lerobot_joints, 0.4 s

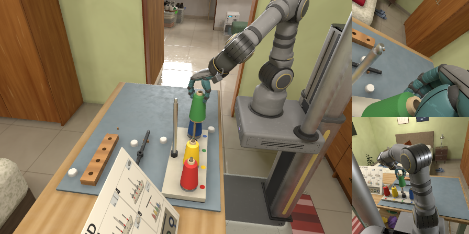R joints -21 2 32 107 -39 75 101, 360 227 264, 0 0 -100, 81 -59 -1, 34, tips 13 15 105, 18 62 105, 3 62 105. Torso joints 530. Base. Camera 373 889 662, 7 -80 -59, -99 -11 3
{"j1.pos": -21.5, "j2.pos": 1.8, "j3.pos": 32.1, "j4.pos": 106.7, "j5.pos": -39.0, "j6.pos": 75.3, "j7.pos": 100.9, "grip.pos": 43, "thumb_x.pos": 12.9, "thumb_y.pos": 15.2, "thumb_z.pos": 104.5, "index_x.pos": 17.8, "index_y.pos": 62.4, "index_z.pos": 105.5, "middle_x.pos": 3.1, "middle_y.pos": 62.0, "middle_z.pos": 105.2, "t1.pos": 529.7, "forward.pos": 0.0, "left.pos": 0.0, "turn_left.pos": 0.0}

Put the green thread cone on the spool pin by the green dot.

{"j1.pos": -22.1, "j2.pos": 5.6, "j3.pos": 32.2, "j4.pos": 107.1, "j5.pos": -41.5, "j6.pos": 73.0, "j7.pos": 104.4, "grip.pos": 24, "thumb_x.pos": 13.8, "thumb_y.pos": 32.0, "thumb_z.pos": 101.3, "index_x.pos": 17.2, "index_y.pos": 51.8, "index_z.pos": 103.5, "middle_x.pos": 3.5, "middle_y.pos": 55.3, "middle_z.pos": 103.4, "t1.pos": 529.7, "forward.pos": 0.0, "left.pos": -0.2, "turn_left.pos": 0.0}
